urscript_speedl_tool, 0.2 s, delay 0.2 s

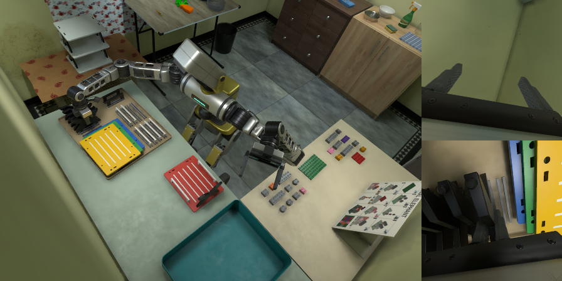R -531 1198 923, 0 100 0, 70 0 -71, 12. L 260 786 412, -34 17 -92, 94 0 -35, 110. Base. Camera 1268, 10 81 58, 99 -12 0

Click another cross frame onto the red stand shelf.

speedl(in_tool([0.026, 0.061, -0.217, 0.00, 0.00, 0.00]), a=5) # right
rq_move(255) # right
speedl(in_tool([0.000, 0.000, 0.000, 0.00, 0.00, 0.00]), a=5) # left
rq_move(0) # left
set_base([0.000, 0.000, 0.00])
